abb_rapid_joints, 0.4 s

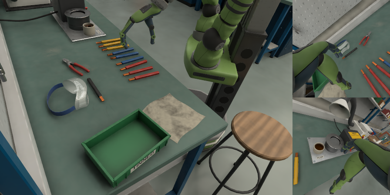R joints -48 37 -24 79 -28 45 42, 682 34 216, 0 0 -100, 100 0 0, 118, tips 15 -28 141, 23 110 144, 6 110 144. L joints 36 -19 1 116 -19 35 6, 391 561 225, 0 -2 -100, -82 -58 1, 98, tips 15 13 144, 23 -99 144, 6 -101 144. Torso joints 398. Camera 251 1271 599, 9 -73 -68, -97 -20 9
T_ROB_R: MoveAbsJ [-48.5,36.7,-23.7,79.3,-28.1,45.4,41.5], vmax, fine, tool0;
T_ROB_R: g_MoveTo 118.1;
T_ROB_R: Set_thumb [15.1,-27.7,140.8];
T_ROB_R: Set_index [23.2,110.2,143.8];
T_ROB_R: Set_middle [6.2,110.4,143.8];
T_ROB_L: MoveAbsJ [36.1,-18.9,1.1,116.4,-19.4,35.1,6.2], vmax, fine, tool0;
T_ROB_L: g_MoveTo 97.9;
T_ROB_L: Set_thumb [15.3,13.0,144.4];
T_ROB_L: Set_index [23.0,-98.6,144.0];
T_ROB_L: Set_middle [6.0,-101.4,143.6];
Set_torso [397.9];

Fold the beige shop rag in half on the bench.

T_ROB_L: MoveAbsJ [49.5,-20.1,8.6,120.7,-29.0,32.4,28.0], vmax, fine, tool0;
T_ROB_L: g_MoveTo 91.7;
T_ROB_L: Set_thumb [15.2,13.6,144.9];
T_ROB_L: Set_index [23.0,-93.0,143.7];
T_ROB_L: Set_middle [5.9,-93.0,143.6];
